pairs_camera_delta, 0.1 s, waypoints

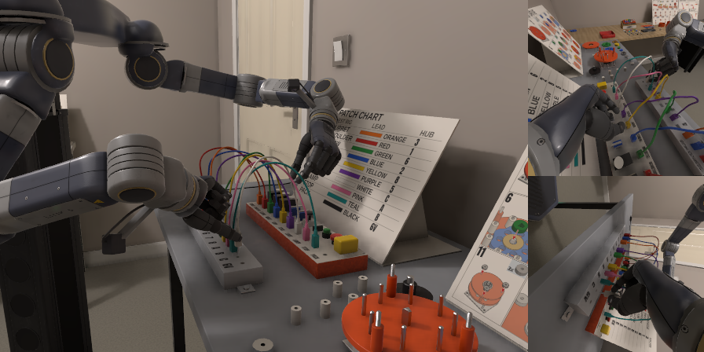R -53 95 670, 73 55 40, -35 -20 91, 0, tips 15 35 123, 16 56 125, 6 45 63, -10 43 56, -22 42 51. L 71 -1 850, -54 84 -2, -35 -21 91, 8, tips 15 -30 124, 15 -64 125, 7 -43 74, -10 -40 66, -21 -39 60. Base. Camera 316, 0 -98 -22

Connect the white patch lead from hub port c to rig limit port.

R: position x=+0 y=+3 z=+0 rotation rx=+3.5 ry=-0.3 rz=+1.5 grip=-1 thumb thumb_x=+2 thumb_y=+12 thumb_z=-4 index index_x=+2 index_y=-13 index_z=-5 middle middle_x=+0 middle_y=+0 middle_z=+1 ring ring_x=+0 ring_y=+0 ring_z=+0 little little_x=+0 little_y=+0 little_z=+0 | L: position x=+1 y=+0 z=-1 grip=-1 thumb thumb_x=+1 thumb_y=+0 thumb_z=+0 index index_x=+1 index_y=+0 index_z=+0 middle middle_x=+0 middle_y=+0 middle_z=-1 ring ring_x=+0 ring_y=+0 ring_z=-1 little little_x=+0 little_y=+0 little_z=+0 | base forward=+0 left=+0 turn_left=+0.0
